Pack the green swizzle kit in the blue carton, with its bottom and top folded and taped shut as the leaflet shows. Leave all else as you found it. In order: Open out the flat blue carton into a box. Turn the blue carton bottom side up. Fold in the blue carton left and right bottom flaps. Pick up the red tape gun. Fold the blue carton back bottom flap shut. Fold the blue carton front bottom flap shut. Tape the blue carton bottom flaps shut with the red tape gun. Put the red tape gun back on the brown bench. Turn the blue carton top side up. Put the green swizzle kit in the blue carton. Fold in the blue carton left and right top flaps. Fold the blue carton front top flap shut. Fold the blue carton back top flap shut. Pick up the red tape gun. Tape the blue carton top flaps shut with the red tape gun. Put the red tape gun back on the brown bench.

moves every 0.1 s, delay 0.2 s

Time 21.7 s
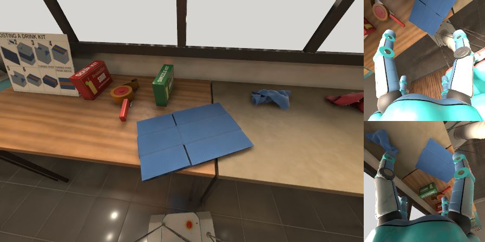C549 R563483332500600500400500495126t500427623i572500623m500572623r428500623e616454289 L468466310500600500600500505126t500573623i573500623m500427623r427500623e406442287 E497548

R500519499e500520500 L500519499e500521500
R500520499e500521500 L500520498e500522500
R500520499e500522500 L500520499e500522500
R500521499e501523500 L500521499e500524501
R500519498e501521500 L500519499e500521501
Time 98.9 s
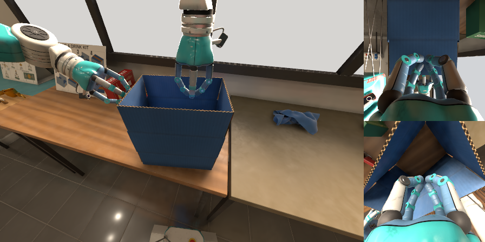C545 R508543322499600500491500400009t500489623i512500623m500511623r489500623e569464292 L460549327581558491467558574008t500511623i511500623m500489623r489500623e376493277 E506544

R500522500
R500521499
R500512499
hold
hold
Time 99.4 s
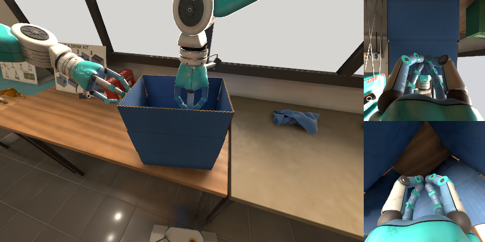C545 R507556322499600500490500400009t500489623i512500623m500511623r489500623e566473292 L460549327581558491467558574008t500511623i511500623m500489623r489500623e377493277 E506544

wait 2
Rt500489500m500508499
Rt500484500
Rt500473504m500518505
Rt500469503m500519505
Rt500469500m500519504
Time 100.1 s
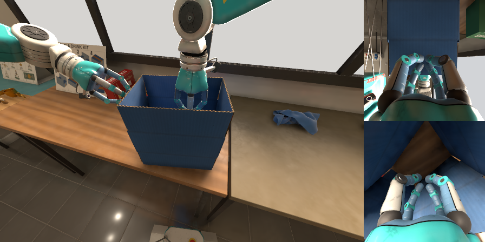C545 R507557322499600500491500400022t500480623i512500623m500516623r489500623e566473292 L460549327581558491467558574008t500511623i511500623m500489623r489500623e376493277 E506544

Rt500469495m500520502
Rt500470491m500520500
Rt500472489m500520499
Rt500480491m500520497
Rt500487493m500520496
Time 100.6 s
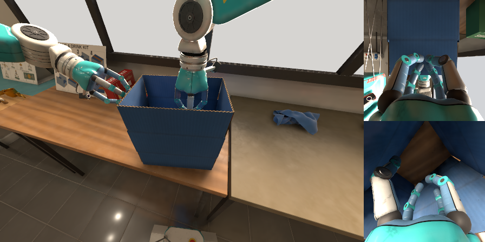C545 R507557322499600500491500400090t500437624i512500623m500541629r489500623e566473292 L460549327581558491467558574008t500511623i511500623m500489623r489500623e376493277 E506544

Rt500490495m500520494
Rt500492495m500519493
Rt500492494m500519491
Rt500490492
Rm500519491
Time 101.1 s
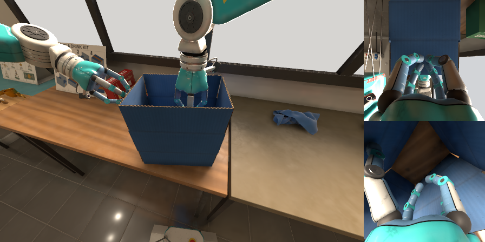C545 R507557322499600500491500400126t500411613i512500623m500566625r489500623e566473292 L460549327581558491467558574008t500511623i511500623m500489623r489500623e377493277 E506544

hold
Rt500489491m500519491
hold
Rt500490491
hold
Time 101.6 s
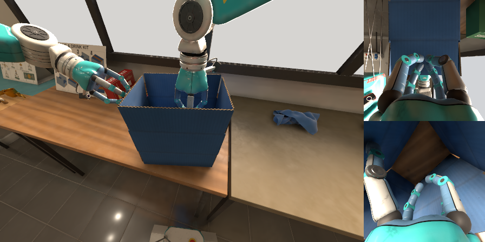C545 R507557322499600500491500400126t500410613i512500623m500568624r489500623e566473292 L460549327581558491467558574008t500511623i511500623m500489623r489500623e377493277 E506544

hold
hold
hold
hold
hold
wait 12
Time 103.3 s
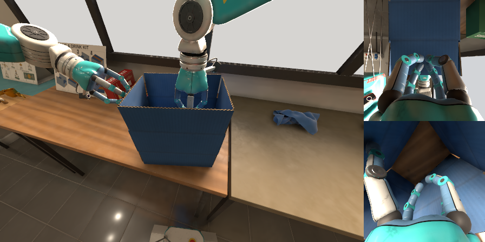C545 R507557322499600500491500400126t500410613i512500623m500569625r489500623e566473292 L460549327581558491467558574008t500511623i511500623m500489623r489500623e376493277 E506544

L501498497501497499500
L502498496501494499500
L504497497500496501500
L505497498500498502500
L506497499500499503500
L505498499500500503500
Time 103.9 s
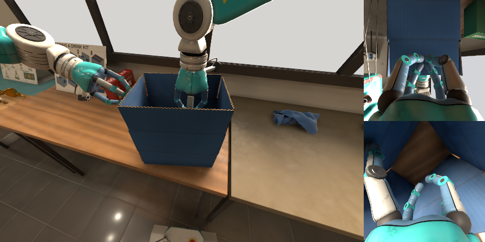C545 R507557322499600500491500400126t500410613i512500623m500569624r489500623e566473292 L461549327582558496463558573008t500511623i511500623m500489623r489500623e375492276 E506544

L505497499500500503500
L505496499500500504500
L505497499501500504500
L505497499501500503500
L504498498500500502500
